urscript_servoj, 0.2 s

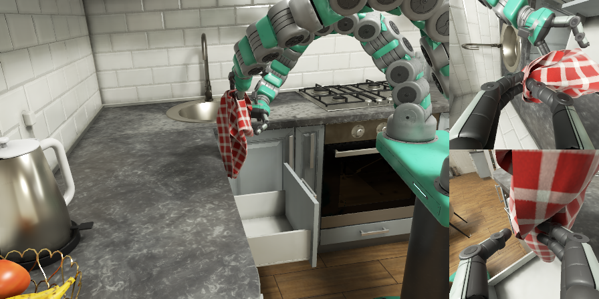R joints 33 12 -17 26 95 29 -54, 642 -125 928, 28 86 -43, 95 -31 0, 41, tips 0 -30 145, 12 29 146, -12 29 146. L joints -13 10 9 22 51 18 -100, 680 -91 1088, 23 -82 -53, -15 51 -85, 0, tips 0 11 146, 12 -6 148, -12 -7 148. Camera 598 1084 1324, 11 -93 -36, -99 -9 -6
servoj([0.5734, 0.2101, -0.2914, 0.4597, 1.6632, 0.5089, -0.9426]) # right
rq_move(171) # right
set_thumb([0.000, -0.030, 0.145]) # right
set_index([0.012, 0.029, 0.146]) # right
set_middle([-0.012, 0.029, 0.146]) # right
servoj([-0.2274, 0.1670, 0.1525, 0.3782, 0.8855, 0.3153, -1.7413]) # left
rq_move(254) # left
set_thumb([0.000, 0.011, 0.146]) # left
set_index([0.012, -0.006, 0.148]) # left
set_middle([-0.012, -0.007, 0.148]) # left

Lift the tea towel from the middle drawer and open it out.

servoj([0.5326, 0.1955, -0.2543, 0.4985, 1.7147, 0.4883, -0.9997]) # right
rq_move(187) # right
set_thumb([0.000, -0.026, 0.145]) # right
set_index([0.012, 0.026, 0.146]) # right
set_middle([-0.012, 0.026, 0.146]) # right
rq_move(255) # left
set_thumb([0.000, -0.004, 0.140]) # left
set_index([0.012, 0.007, 0.142]) # left
set_middle([-0.012, 0.004, 0.143]) # left
